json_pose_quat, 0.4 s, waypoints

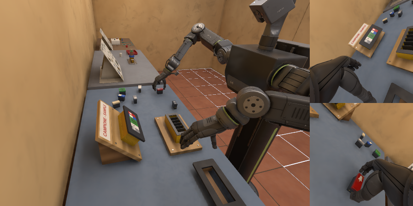R 418 -390 39, -1 0 -100, 100 5 -1, 55, tips 13 6 105, 20 74 106, 5 73 105, -8 33 56, -18 33 50. L 500 280 172, 0 0 -100, -91 41 0, 81, tips 13 10 103, 18 -89 104, 3 -90 105, -11 -90 102, -24 -88 86. Base. Camera 748 598 539, -25 -82 -51, -96 27 4
{"right": {"position": [0.418, -0.390, 0.039], "rotation": [0.003, -0.691, -0.723, 0.001], "gripper": 0.055, "thumb": [0.013, 0.006, 0.105], "index": [0.020, 0.074, 0.106], "middle": [0.005, 0.073, 0.105], "ring": [-0.008, 0.033, 0.056], "little": [-0.018, 0.033, 0.050]}, "left": {"position": [0.500, 0.280, 0.172], "rotation": [0.000, 0.544, -0.839, -0.001], "gripper": 0.081, "thumb": [0.013, 0.010, 0.103], "index": [0.018, -0.089, 0.104], "middle": [0.003, -0.090, 0.105], "ring": [-0.011, -0.090, 0.102], "little": [-0.024, -0.088, 0.086]}, "base": [0.000, 0.000, 0.000]}

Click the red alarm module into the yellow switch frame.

{"right": {"position": [0.419, -0.390, 0.039], "gripper": 0.042, "thumb": [0.013, 0.015, 0.105], "index": [0.020, 0.064, 0.106], "middle": [0.005, 0.068, 0.105], "ring": [-0.008, 0.034, 0.056]}}
